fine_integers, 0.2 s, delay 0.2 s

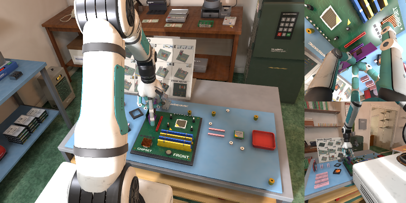R 582 88 111, -1 0 -100, 0 100 0, 6, tips 0 -11 133, 96 -31 142, 6 9 134, -7 9 133, -90 -30 145. Base. Camera -115 -197 792, 70 28 -65, 29 -95 -10
58185,8774,11054,-21,-31324,-2,609,0,-1066,13257,9611,-3146,14230,635,914,13370,-658,925,13319,-9006,-2958,14498,0,0,0

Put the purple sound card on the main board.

58238,8689,10143,-29,-31346,50,0,0,-264,12586,9591,-3137,14243,93,84,12642,-196,285,12640,-8906,-2858,14498,4,-2,-1
